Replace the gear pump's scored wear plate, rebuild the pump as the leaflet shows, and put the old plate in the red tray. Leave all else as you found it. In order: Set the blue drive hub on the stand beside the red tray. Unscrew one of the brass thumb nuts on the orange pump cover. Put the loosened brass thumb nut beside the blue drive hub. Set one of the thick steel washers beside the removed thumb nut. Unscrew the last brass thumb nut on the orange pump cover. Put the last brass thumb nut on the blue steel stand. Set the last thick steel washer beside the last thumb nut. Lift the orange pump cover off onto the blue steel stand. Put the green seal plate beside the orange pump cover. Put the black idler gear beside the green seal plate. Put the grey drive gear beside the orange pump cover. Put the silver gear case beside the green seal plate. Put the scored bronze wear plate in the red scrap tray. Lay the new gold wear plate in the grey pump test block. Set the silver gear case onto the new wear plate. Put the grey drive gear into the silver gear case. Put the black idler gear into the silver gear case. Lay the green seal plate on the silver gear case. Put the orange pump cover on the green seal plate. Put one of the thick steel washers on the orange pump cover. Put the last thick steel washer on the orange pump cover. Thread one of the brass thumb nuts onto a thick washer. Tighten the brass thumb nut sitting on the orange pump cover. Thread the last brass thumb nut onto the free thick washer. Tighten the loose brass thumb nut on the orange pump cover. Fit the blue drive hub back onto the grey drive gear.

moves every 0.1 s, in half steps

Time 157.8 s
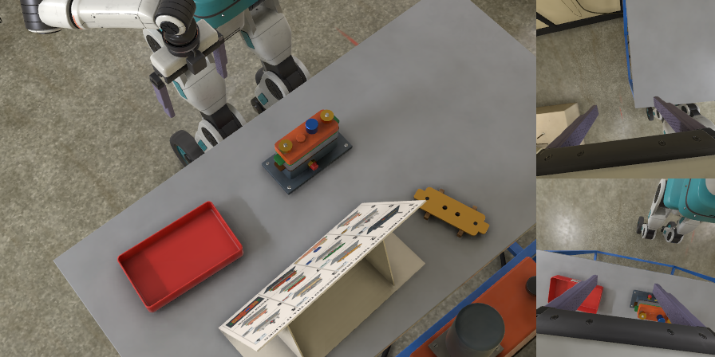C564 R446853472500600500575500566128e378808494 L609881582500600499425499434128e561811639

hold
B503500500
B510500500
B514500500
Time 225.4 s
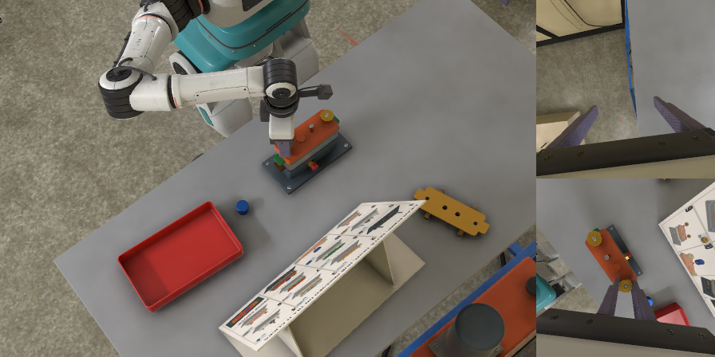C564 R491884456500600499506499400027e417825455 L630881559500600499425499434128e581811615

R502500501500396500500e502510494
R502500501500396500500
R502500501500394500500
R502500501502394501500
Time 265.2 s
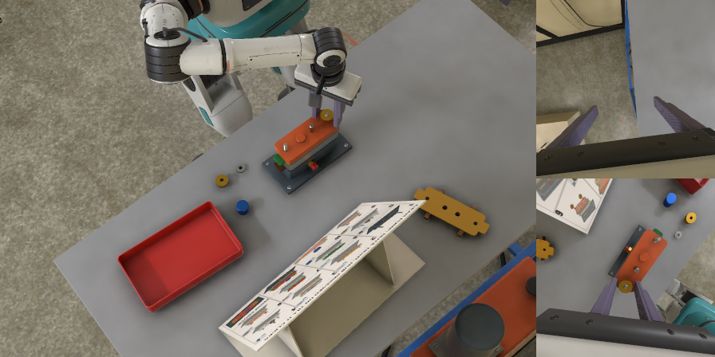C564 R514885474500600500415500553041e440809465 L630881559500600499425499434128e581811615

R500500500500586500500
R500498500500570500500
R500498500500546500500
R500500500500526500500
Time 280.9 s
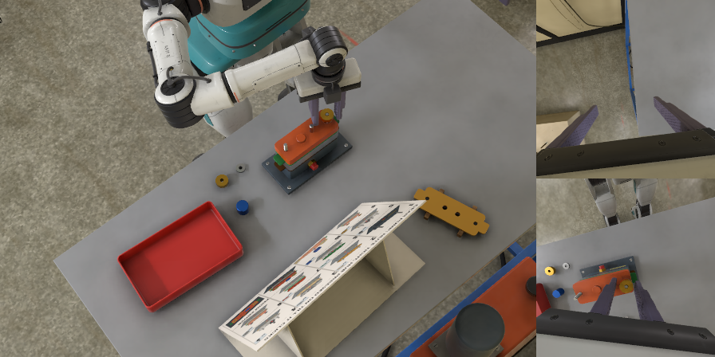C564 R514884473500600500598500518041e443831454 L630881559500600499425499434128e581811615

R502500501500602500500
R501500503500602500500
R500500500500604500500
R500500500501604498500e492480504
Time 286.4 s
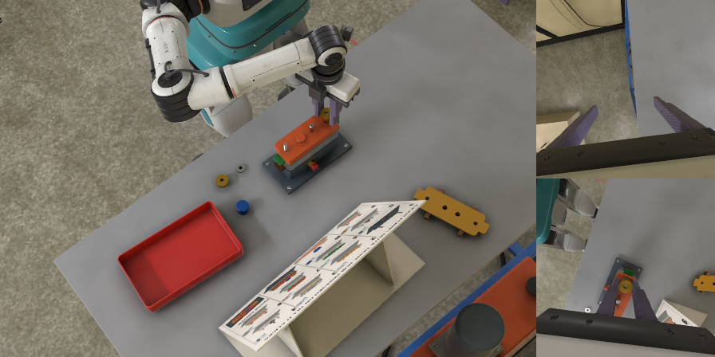C564 R513884474500600500586499450029e442828455 L630881559500600499425499434128e581811615

R500500500500396500500
R500500500500396500500
R500500500499396502500
R500500500499396502500e507510497
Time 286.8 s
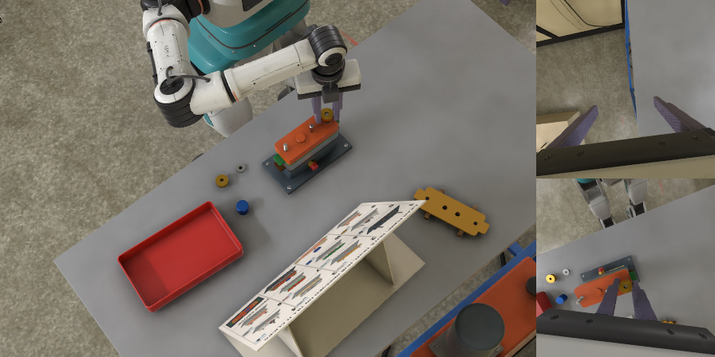C564 R514884474500600500596500527029e443832454 L630881559500600499425499434128e581811615

R500500500500394500500
R500500500500394500500
R500500500500398500500
R499498502500412500500
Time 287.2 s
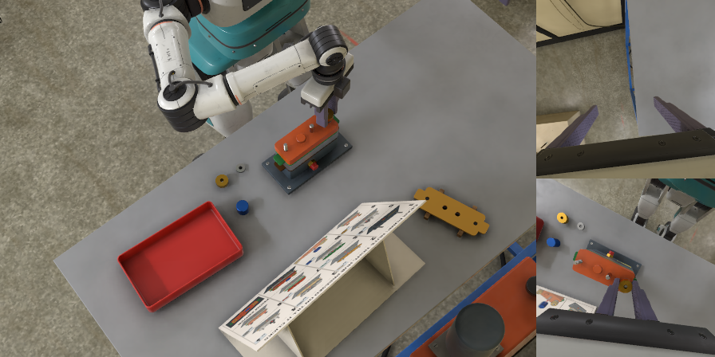C564 R514884474500600500547500588029e444835453 L630881559500600499425499434128e581811615

R498498499500432500500e500502500
R498498499500456500500
R498500499500476500500
hold
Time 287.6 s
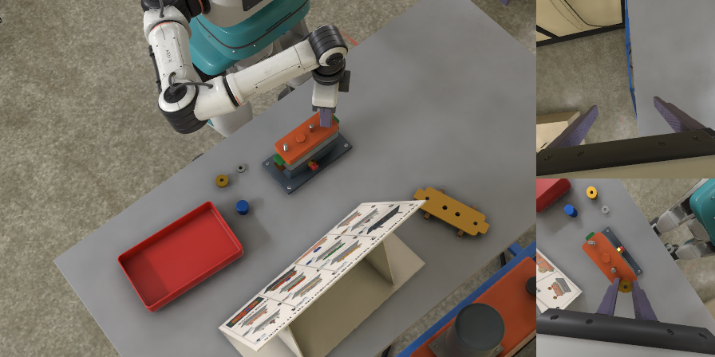C564 R514883474501600501512499599029e444835453 L630881559499600499425499434128e581811615

hold
R498494499499500502500
R498488499
R498486499
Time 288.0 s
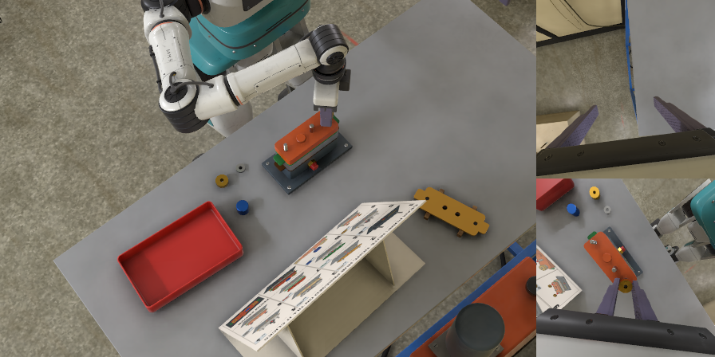C564 R514882474500600500511500599029e444835453 L630881559500600499425499434128e581811615

R497486501
R499486502
R499484502500502500500
R498476506500514500500e496474507
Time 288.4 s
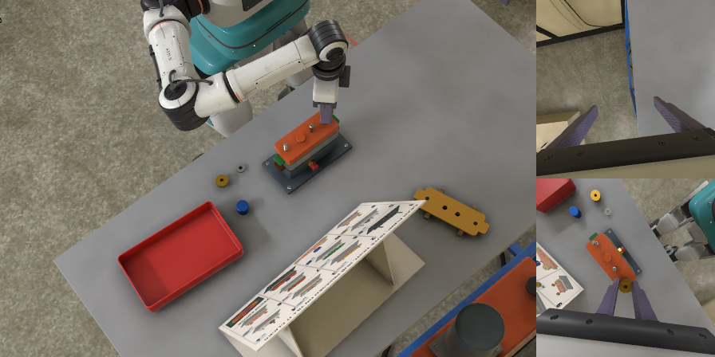C564 R514879474500600500511500599029e445833454 L630881559500600499425499434128e581811615

R496470509500526500500e491458511
R492474519500532500500
R488486528500536500500
R487498530500536500500
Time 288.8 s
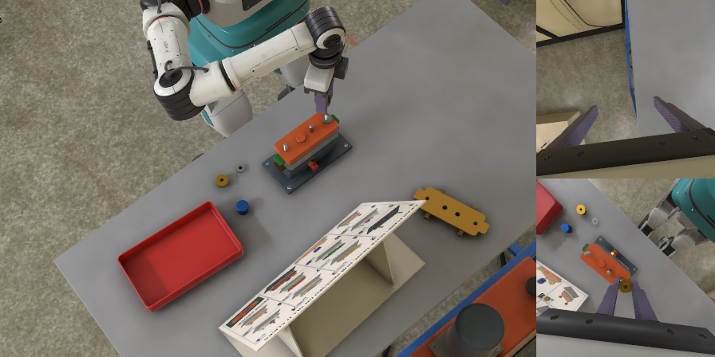C564 R512874478500600500534500594029e443827456 L630881559500600499425499434128e581811615

R488502528501536498500
R488500526503536499500
R489500524502536501500
R490502522500536500500e496484507
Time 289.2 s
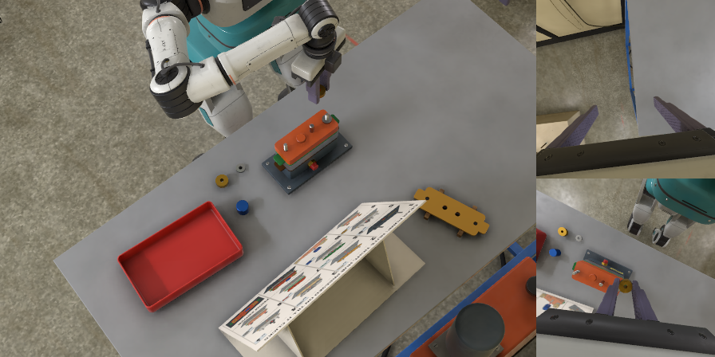C564 R510874484501600500559500581029e442825456 L630881559500600499425499434128e581811615

R492502523500536500500
R490500522502536501500
R490502522502536501500
R491504521500536500500
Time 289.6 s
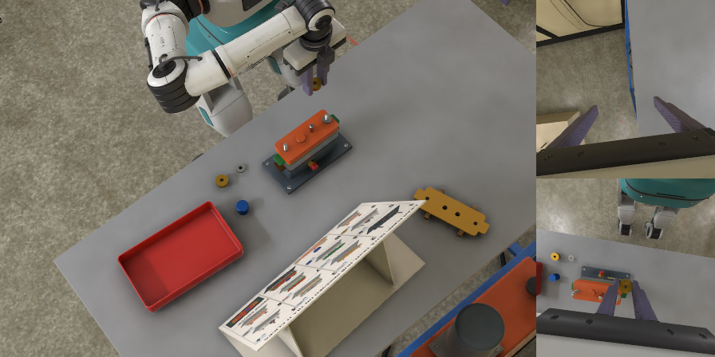C564 R507875489500600500579500561029e441822457 L630881559500600499425499434128e581811615

R491506521500536500500
R491508518500536500500
R491510518500536500500e492488504
R492512519501536498500
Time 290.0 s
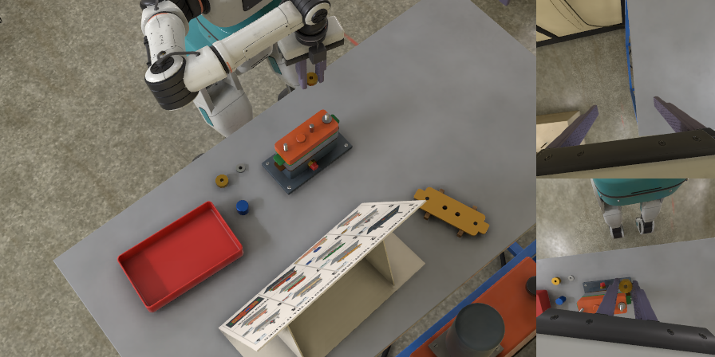C564 R505877493500600500593500537029e440820458 L630881559500600499425499434128e581811615

R493512517501536498500
R494514513502536501500
R494518513502536501500
R495520511500536500500
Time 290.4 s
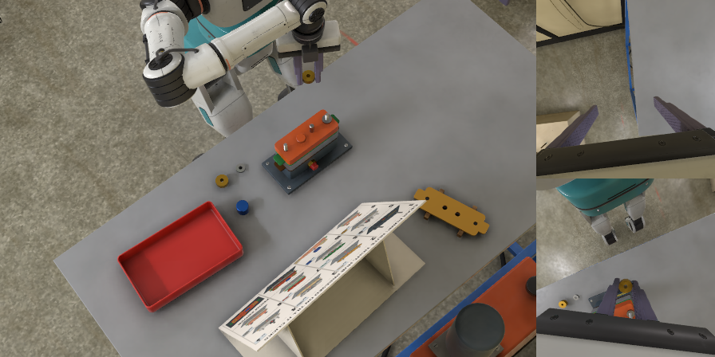C564 R504880496500600500600500509029e439819458 L630881559500600499425499434128e581811615

R496518509500536500500
R497520508500536500500
R498522506500536500500
R498524503500536500500
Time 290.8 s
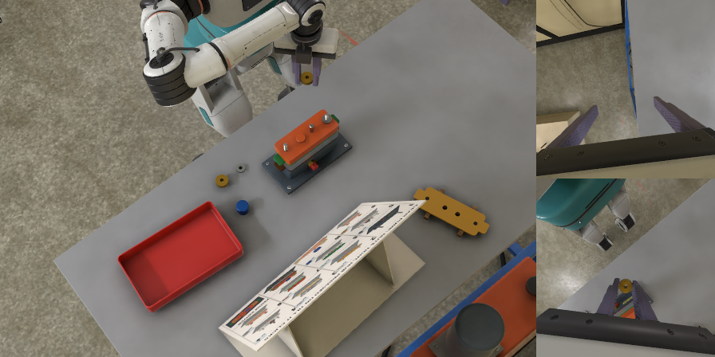C564 R503885498500600500598500481029e439819459 L630881559500600499425499434128e581811615

R499524502500536500500
R500524500500536500500
R500526500500536500500
R500528500500536500500
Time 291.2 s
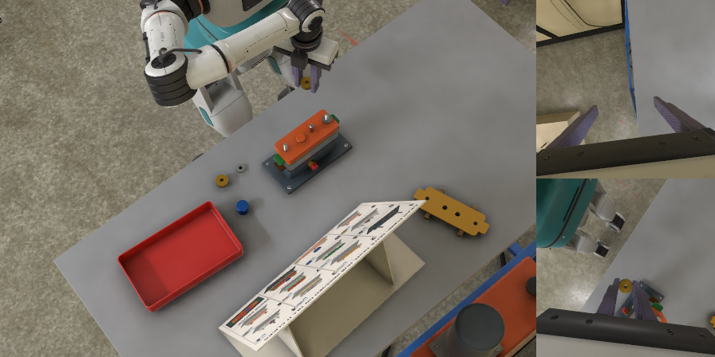C564 R503891498500600500589500454029e440819458 L630881559500600499425499434128e581811615

R500528500500536500500
R500530500500534500500
R502536501501534498500
R500542500500534500500
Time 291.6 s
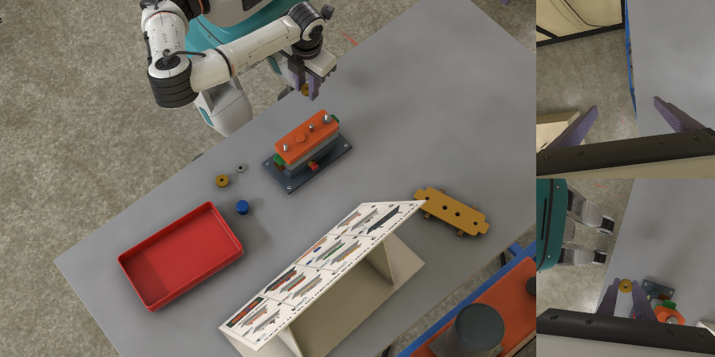C564 R503898498500600500573500432029e441821458 L630881559500600499425499434128e581811615

R501544498498530499500
R500548500500516500500
R499546502500504500500
R501536503e509508497
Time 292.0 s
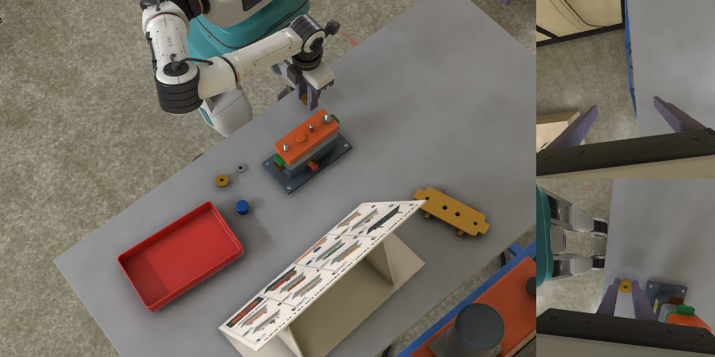C564 R503909498500600500563500422029e443824457 L630881559500600499425499434128e581811615

R502526501
R500516500
R498508499
hold
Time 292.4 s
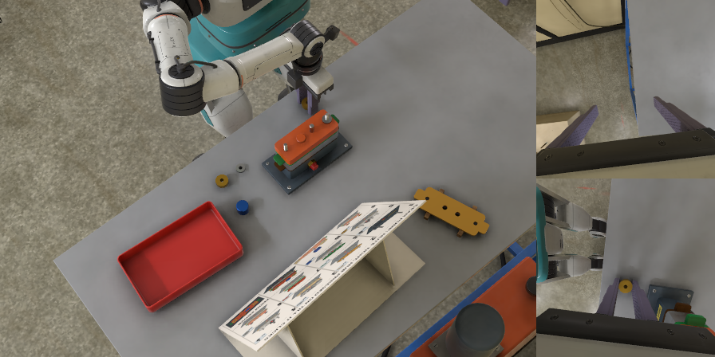C564 R503913499500600500563500422029e444825457 L630881559500600499425499434128e581811615

hold
R500500500500500500515
R500500500500500500512
hold
hold
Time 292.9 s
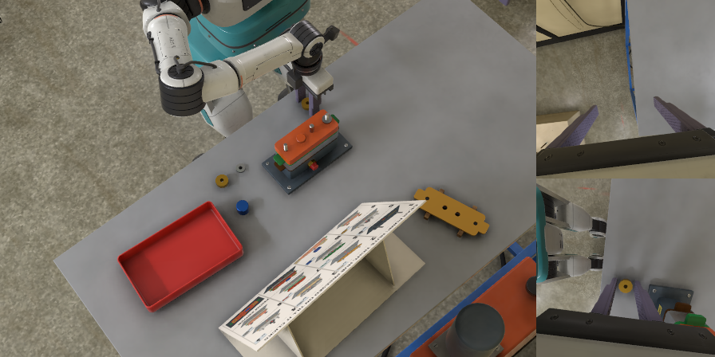C564 R503913498500600500563500422041e444825457 L630881559500600499425499434128e581811615

hold
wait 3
R499482502
R499460502
R502440501
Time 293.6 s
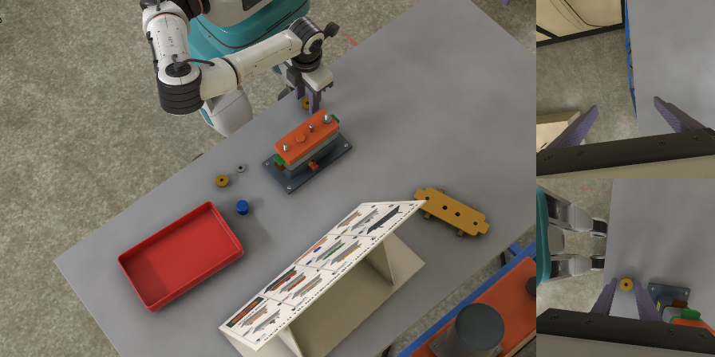C564 R503908499500600499563500422041e443824457 L630881559500600499425499434128e581811615

R502426501500502500495
R500416500
R500414500e482464517
R501414496500500500505
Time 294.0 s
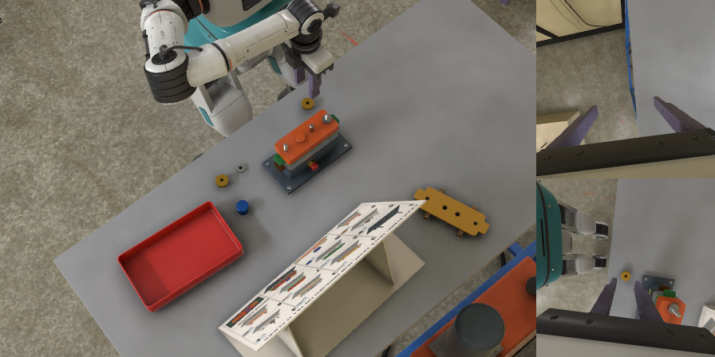C564 R503890499501600500562499422037e439817460 L630881559500600499425499434128e581811615

R504418486
R514438464
R525462440
R531484424e505506496
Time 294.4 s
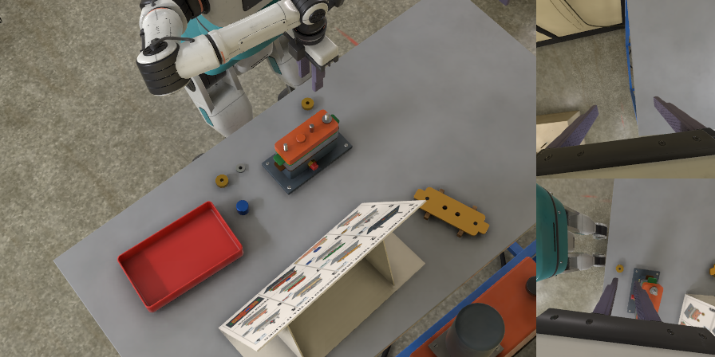C564 R506876491501600500562499422036e437814461 L630881559500600499425499434128e581811615

R530498422
R528508429
R523518443
R516530465
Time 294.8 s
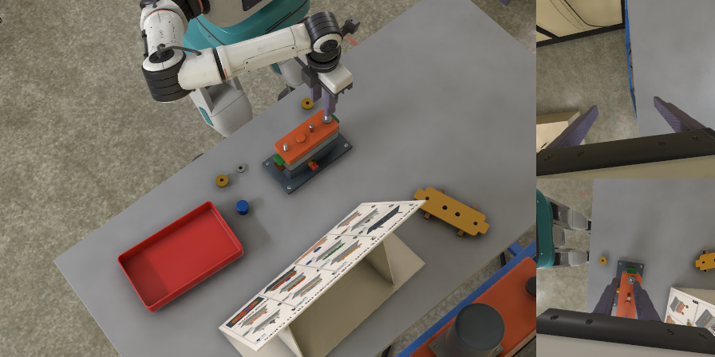C564 R512877476500600500562500422036e439817459 L630881559500600499425499434128e581811615

R510536485
R503530495
R500520500500500500500
R498510499
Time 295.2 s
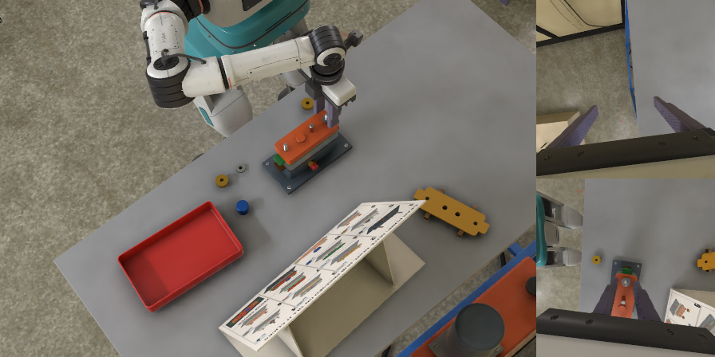C564 R513884474500600500562500422036e440820458 L630881559500600499425499434128e581811615

hold
hold
hold
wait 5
R502508501
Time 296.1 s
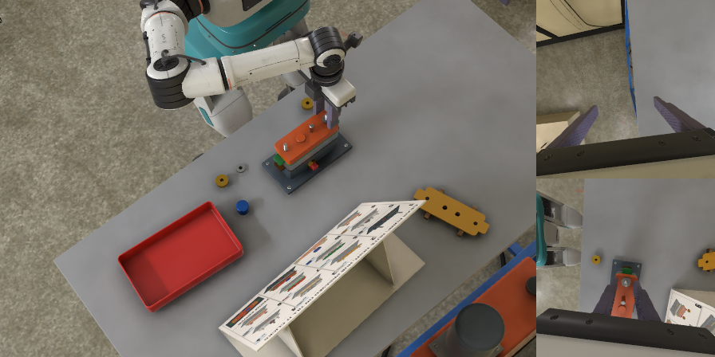C564 R513884474500600500562500422036e440821458 L630881559500600499425499434128e581811615

R502514501
R503512499
R501508498
R500504500
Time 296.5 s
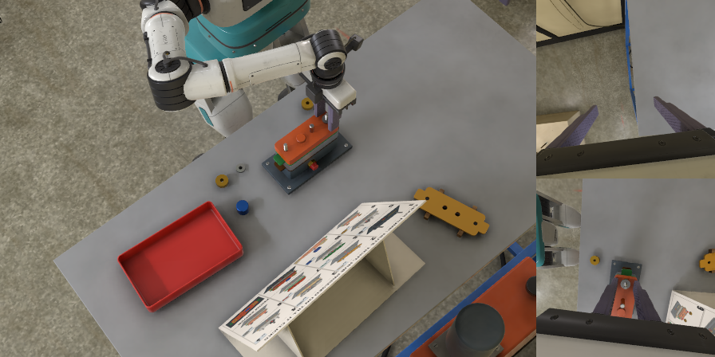C564 R513887474500600500562500422036e440821457 L630881559500600499425499434128e581811615

hold
hold
R500500500500500500464
hold
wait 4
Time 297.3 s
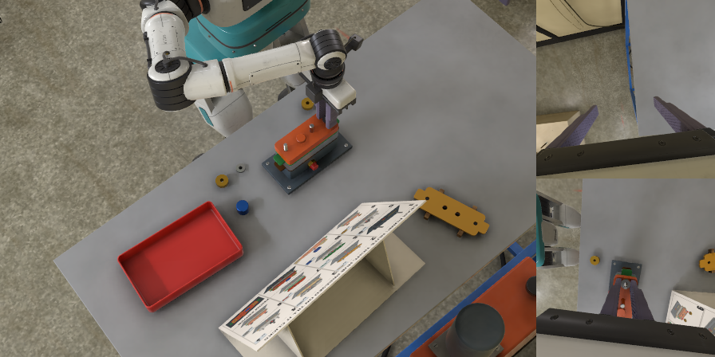C564 R513887474500600500562500422021e440821457 L630881559500600499425499434128e581811615

hold
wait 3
R500494500
R500488500
R500484500
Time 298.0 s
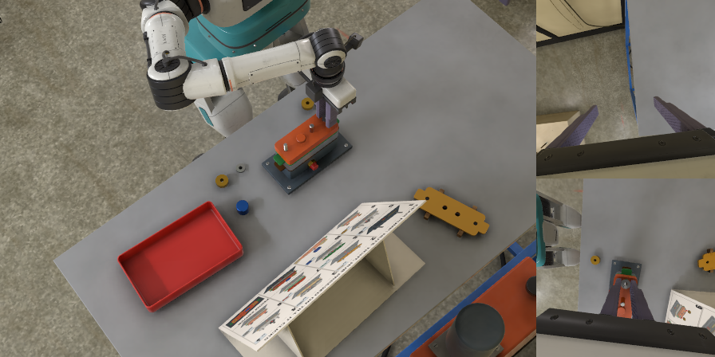C564 R513885474500600500562500422021e440821458 L630881559500600499425499434128e581811615

R500484500
R500484500
R500484500
R502484501
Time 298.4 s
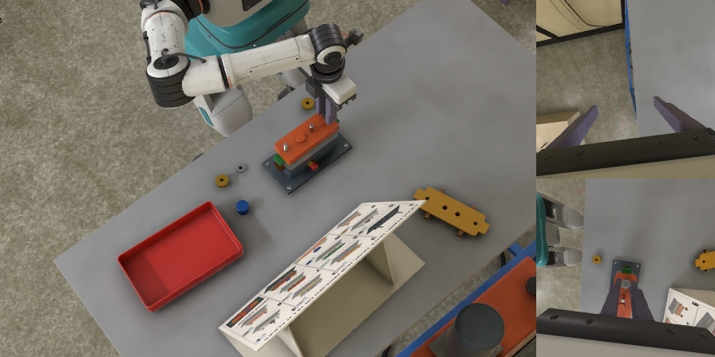C564 R513881474500600500562500422021e440820458 L630881559500600499425499434128e581811615

R501484503e500486507
R492478504
R482474512
R462482528
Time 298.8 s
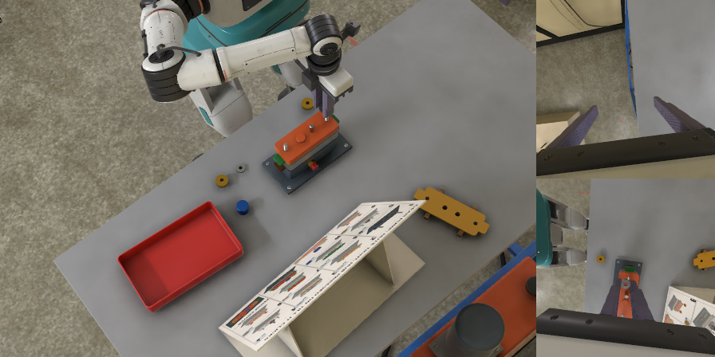C564 R511877476500600500562499422021e439817459 L630881559500600499425499434128e581811615

R444496545
R436506553
R436518556
R451540545e472506496
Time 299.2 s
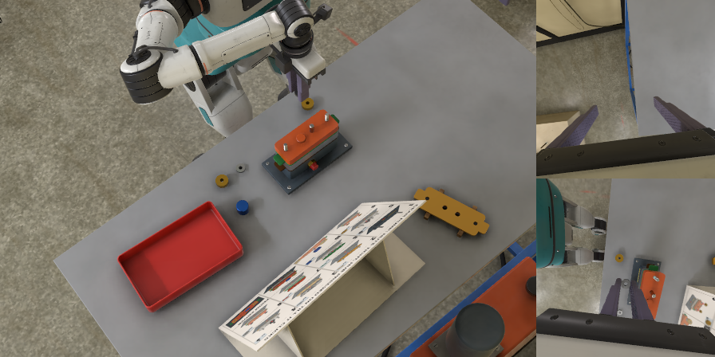C564 R497879487501600499562499422021e429817458 L630881559499600499425499434128e581811615

R466564530
R480578516
R492584504
R500578500e509526489
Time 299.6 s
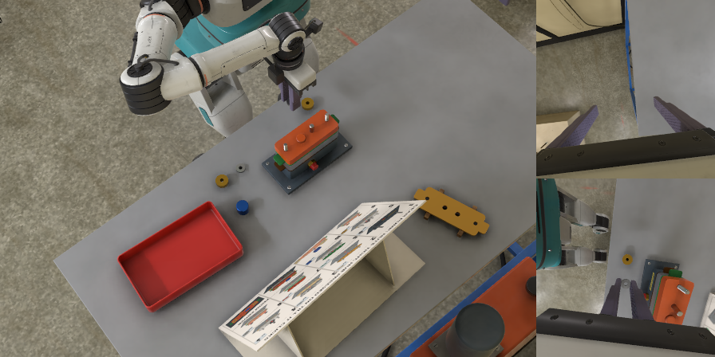C564 R493897490500600500562500422021e427822456 L630881559500600499425499434128e581811615

R500570500
R500560500
R500550500
R500538500
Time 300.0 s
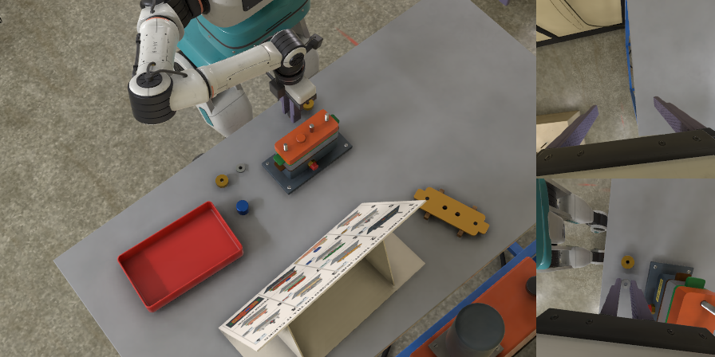C564 R493909490500600500562500422021e430827454 L630881559500600499425499434128e581811615

R499528502
R500516500
R501508498
R501504498
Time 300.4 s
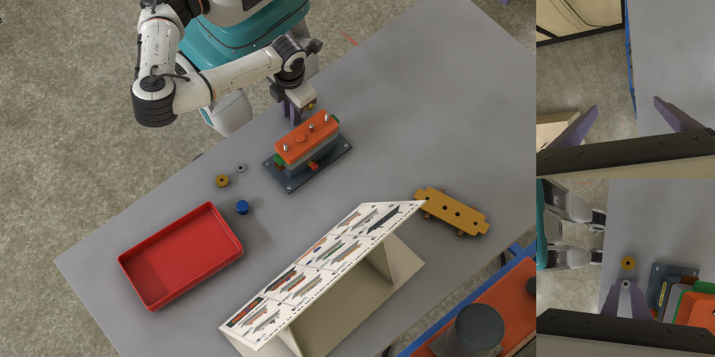C564 R493913490500600500562500422021e430829453 L630881559500600499425499434128e581811615

hold
hold
R500502500500500500515
R500502500500500500513
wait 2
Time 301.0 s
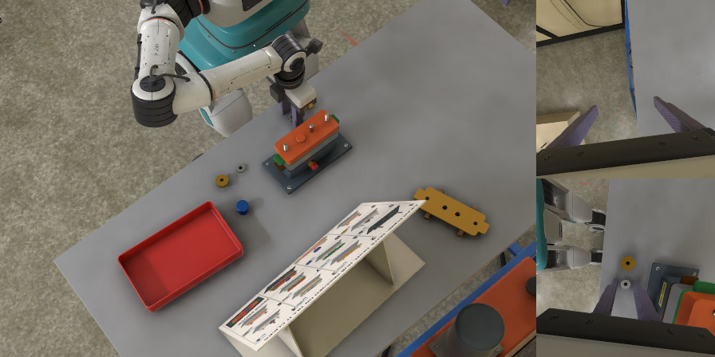C564 R493913490500600500562500422034e430829453 L630881559500600499425499434128e581811615

hold
hold
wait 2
R499482502
R499460502
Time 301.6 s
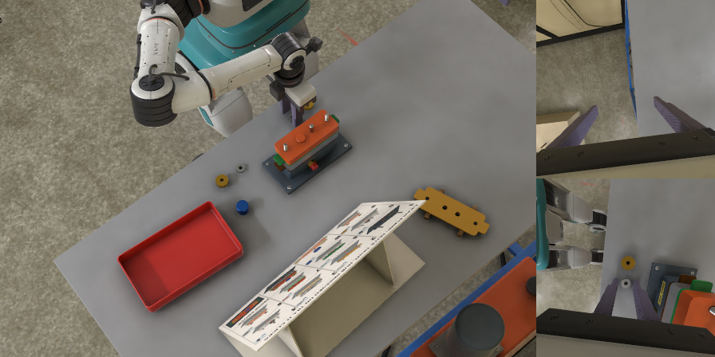C564 R493910490500600500562500422034e430829453 L630881559500600499425499434128e581811615

R497438501e486468510
R498424499500500500540
R498416499
R500412500
